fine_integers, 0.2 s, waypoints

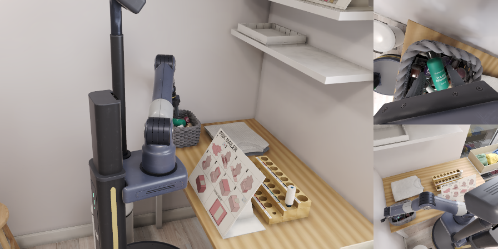R 377 527 116, 19 -2 -98, 86 48 15, 56. Base. Camera -482 -1271 1034, 42 80 -44, 89 -45 4
37695,52740,11589,15096,25495,1128,5578,0,0,0

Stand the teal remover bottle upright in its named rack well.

37741,52677,11006,15152,25488,1233,5578,6,2,0
